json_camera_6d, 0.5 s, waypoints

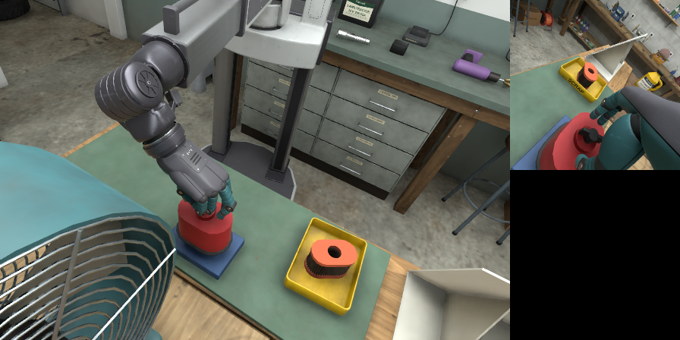R -90 59 567, -13 69 71, 93 33 -16, 55, tips 15 13 122, 24 83 123, 6 82 123, -8 31 78, -18 32 70. Camera 610, 13 -69 -71
{"arm": {"position": [-0.090, 0.059, 0.567], "rotation": [0.347, -0.642, 0.684, 0.929, 0.334, -0.158], "gripper": 0.055, "thumb": [0.015, 0.013, 0.122], "index": [0.024, 0.083, 0.123], "middle": [0.006, 0.082, 0.123], "ring": [-0.008, 0.031, 0.078], "little": [-0.018, 0.032, 0.070]}}

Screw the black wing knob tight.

{"arm": {"position": [-0.090, 0.059, 0.567], "rotation": [0.341, -0.642, 0.686, 0.931, 0.332, -0.153], "gripper": 0.046, "thumb": [0.015, 0.018, 0.122], "index": [0.023, 0.080, 0.123], "middle": [0.006, 0.078, 0.123], "ring": [-0.008, 0.031, 0.078], "little": [-0.018, 0.033, 0.071]}}
